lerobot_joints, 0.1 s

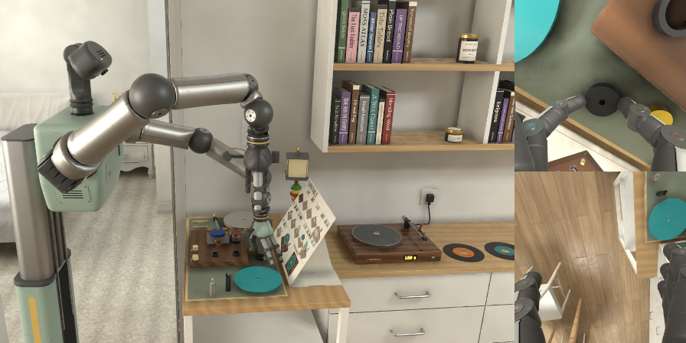R joints 133 25 -122 86 -83 38 52, 571 -199 452, 0 0 -100, 0 100 0, 126, tips 0 -75 145, 23 74 147, 0 74 147, -23 74 147. L joints 73 31 -99 62 -66 -4 70, 610 259 35, 2 -2 -100, -62 78 -3, 34, tips 0 29 145, 23 -92 137, 0 -23 146, -23 -92 137. Torso joints 834. Base. Camera 519 -1475 954, 4 95 -32, 100 -3 2
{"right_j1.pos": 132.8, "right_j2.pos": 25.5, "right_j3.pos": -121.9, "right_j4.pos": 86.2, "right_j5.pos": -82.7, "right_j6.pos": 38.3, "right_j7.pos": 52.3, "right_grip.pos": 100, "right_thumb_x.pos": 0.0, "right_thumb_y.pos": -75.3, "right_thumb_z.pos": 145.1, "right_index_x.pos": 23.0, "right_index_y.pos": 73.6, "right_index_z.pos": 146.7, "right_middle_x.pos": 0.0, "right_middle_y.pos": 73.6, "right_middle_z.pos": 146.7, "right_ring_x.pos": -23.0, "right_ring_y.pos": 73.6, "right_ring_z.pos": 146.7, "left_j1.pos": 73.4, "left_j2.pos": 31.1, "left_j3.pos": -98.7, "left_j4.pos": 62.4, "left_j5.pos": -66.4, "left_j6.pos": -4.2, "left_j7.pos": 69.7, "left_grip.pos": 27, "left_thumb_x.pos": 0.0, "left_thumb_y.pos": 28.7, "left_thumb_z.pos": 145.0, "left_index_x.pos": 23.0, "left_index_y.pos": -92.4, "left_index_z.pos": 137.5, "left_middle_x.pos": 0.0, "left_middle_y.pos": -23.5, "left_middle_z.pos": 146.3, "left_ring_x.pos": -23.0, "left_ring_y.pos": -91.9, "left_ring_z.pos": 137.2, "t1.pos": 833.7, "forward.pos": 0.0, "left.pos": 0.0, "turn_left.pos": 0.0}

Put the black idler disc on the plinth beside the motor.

{"right_j1.pos": 132.9, "right_j2.pos": 25.6, "right_j3.pos": -121.8, "right_j4.pos": 86.5, "right_j5.pos": -82.7, "right_j6.pos": 38.2, "right_j7.pos": 52.5, "right_grip.pos": 100, "right_thumb_x.pos": 0.0, "right_thumb_y.pos": -75.3, "right_thumb_z.pos": 145.1, "right_index_x.pos": 23.0, "right_index_y.pos": 73.6, "right_index_z.pos": 146.8, "right_middle_x.pos": 0.0, "right_middle_y.pos": 73.6, "right_middle_z.pos": 146.8, "right_ring_x.pos": -23.0, "right_ring_y.pos": 73.6, "right_ring_z.pos": 146.8, "left_j1.pos": 76.5, "left_j2.pos": 35.7, "left_j3.pos": -96.6, "left_j4.pos": 70.4, "left_j5.pos": -70.4, "left_j6.pos": -4.9, "left_j7.pos": 71.6, "left_grip.pos": 15, "left_thumb_x.pos": 0.0, "left_thumb_y.pos": 24.0, "left_thumb_z.pos": 143.3, "left_index_x.pos": 23.0, "left_index_y.pos": -91.7, "left_index_z.pos": 138.1, "left_middle_x.pos": 0.0, "left_middle_y.pos": -17.1, "left_middle_z.pos": 145.0, "left_ring_x.pos": -23.0, "left_ring_y.pos": -87.4, "left_ring_z.pos": 139.8, "t1.pos": 833.8, "forward.pos": 0.1, "left.pos": -0.1, "turn_left.pos": 0.0}
